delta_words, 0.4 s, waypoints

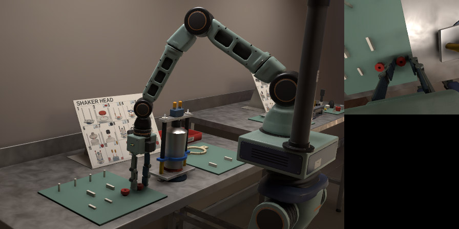R -80 590 1452, 0 100 0, 64 0 77, 46. Base. Camera 619, 1 22 98, 100 -7 0

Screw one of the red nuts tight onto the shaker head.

R right 0 tipaway 0 close 20 B500500500
